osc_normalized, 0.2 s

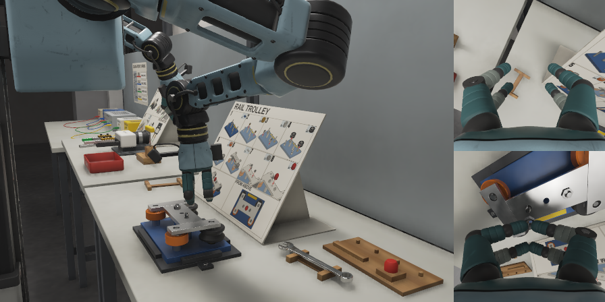R 272 -7 87, 8 -3 -100, 38 93 0, 3, tips 19 -9 109, 19 10 109, -19 6 108, -19 -7 108. L 397 429 224, 42 20 -88, 42 -91 0, 56, tips 19 36 131, 19 -36 131, -19 -36 131, -19 36 131. Base. Camera -11 -735 353, 42 89 -19, 90 -43 0

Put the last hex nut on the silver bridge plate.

[-0.022, -0.005, -0.026, 0.000, 0.000, 0.000, 1.00, 0.000, 0.000, 0.000, 0.000, 0.000, 0.000, 0.000, 0.000, 0.000, 0.000, 0.000, 0.000, 0.000, 0.000, 0.000, 0.000, 0.000, 0.000, 0.00, 0.000, 0.000, 0.000, 0.000, 0.000, 0.000, 0.000, 0.000, 0.000, 0.000, 0.000, 0.000, 0.000, 0.000, 0.000]
